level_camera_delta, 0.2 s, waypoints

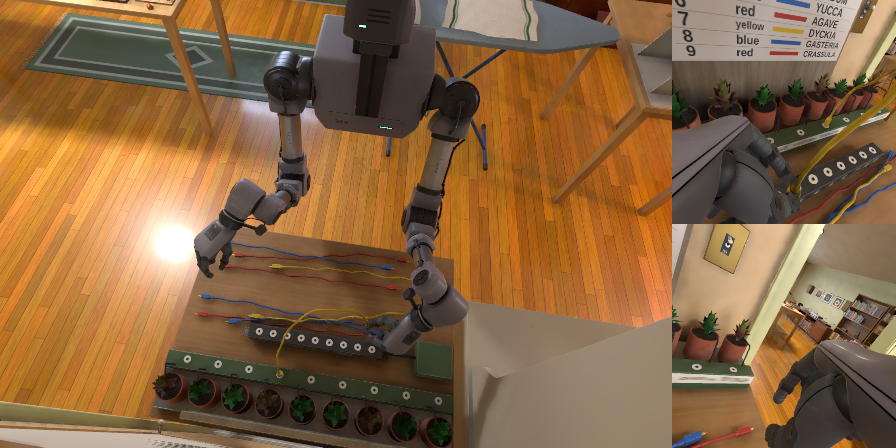R -286 979 398, -13 94 -31, -73 -31 -62, 11, tips 15 28 124, 22 64 125, 5 44 74, -11 40 66, -27 37 59. L 123 1010 250, -58 72 38, 34 -21 92, 0, tips 15 -35 124, 21 -55 126, 5 -45 63, -12 -43 55, -28 -40 51. Base. Camera 1158, 3 87 48, 100 -3 0

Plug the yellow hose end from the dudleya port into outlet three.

R500500500500500500499t500500500i500500500m500500500r500500500l500501500 L494511493500505500500t506478492i498522490r500501501l500500500 B500500500
